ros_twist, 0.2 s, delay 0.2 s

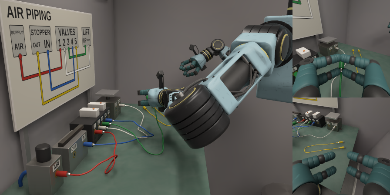R 569 -190 173, 49 66 -57, 80 -60 0, 22, tips 19 -19 109, 19 19 109, -19 19 109, -19 -19 109. L 488 162 140, 89 -41 -17, -42 -91 1, 0, tips 19 3 109, 19 -6 110, -19 -9 111, -19 10 109. Base. Camera -128 888 380, 63 -73 -25, -76 -65 0

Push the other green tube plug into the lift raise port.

right_twist: {linear: {x: 0.001, y: -0.002, z: -0.001}, angular: {x: 0.00, y: 0.00, z: 0.00}}
right_gripper: {position: 0.022}
right_thumb: {thumb_x: 0.000, thumb_y: 0.000, thumb_z: 0.000}
right_index: {index_x: 0.000, index_y: 0.000, index_z: 0.000}
right_middle: {middle_x: 0.000, middle_y: 0.000, middle_z: 0.000}
right_ring: {ring_x: 0.000, ring_y: 0.000, ring_z: 0.000}
left_twist: {linear: {x: 0.157, y: -0.102, z: -0.020}, angular: {x: 0.04, y: 0.03, z: 1.01}}
left_gripper: {position: 0.000}
left_thumb: {thumb_x: 0.000, thumb_y: 0.000, thumb_z: 0.000}
left_index: {index_x: 0.000, index_y: 0.000, index_z: 0.000}
left_middle: {middle_x: 0.000, middle_y: 0.000, middle_z: 0.000}
left_ring: {ring_x: 0.000, ring_y: 0.000, ring_z: 0.000}
cmd_vel: {linear: {x: 0.000, y: 0.000}, angular: {z: 0.00}}
